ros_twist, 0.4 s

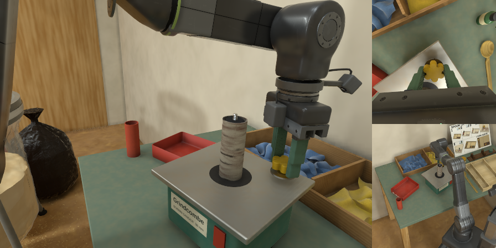R 500 -331 159, 0 0 -100, -70 -72 0, 41. Camera 84 -404 377, 77 54 -35, 58 -82 1

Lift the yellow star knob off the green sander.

twist: {linear: {x: -0.001, y: 0.001, z: -0.026}, angular: {x: 0.00, y: 0.00, z: 0.00}}
gripper: {position: 0.031}
